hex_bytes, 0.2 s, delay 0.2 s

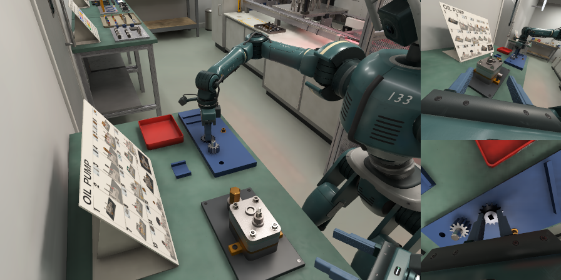R -20 590 877, -1 100 0, -10 -1 100, 27. L 222 494 333, -75 13 65, 66 1 75, 75. Base. Camera 631, -1 57 82, 100 2 0

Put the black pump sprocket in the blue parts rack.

7FB8008088008008009E5800800800800800800518800800800
